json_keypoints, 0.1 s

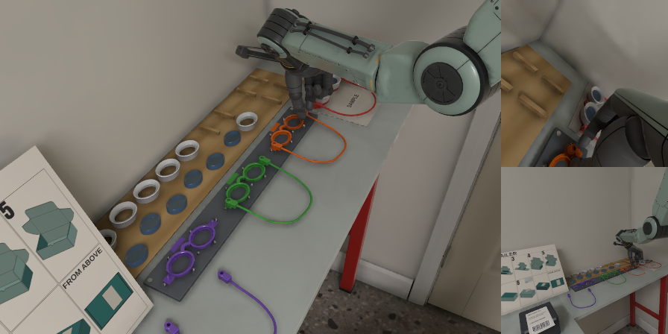R 550 -293 782, -11 1 -99, -6 -100 -1, 8, tips 19 37 149, 21 76 150, 8 52 87, -13 48 79. Base. Camera 218 587 1428, 36 -66 -66, -88 -47 0
{"arm": {"points": [563.4, -294.4, 901.4, 551.1, -279.2, 782.2, 549.6, -306.9, 782.1], "thumb": [19.1, 37.2, 148.5], "index": [20.7, 75.5, 150.4], "middle": [8.2, 52.4, 87.3], "ring": [-13.0, 48.4, 79.3]}, "base": [0.0, 0.0, 0.000]}

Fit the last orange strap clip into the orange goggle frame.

{"arm": {"points": [561.7, -294.5, 903.6, 553.0, -279.8, 784.0, 551.7, -307.4, 783.9], "thumb": [19.2, 36.8, 148.5], "index": [20.6, 75.9, 150.5], "middle": [7.4, 52.4, 88.7], "ring": [-13.1, 49.1, 79.0]}}
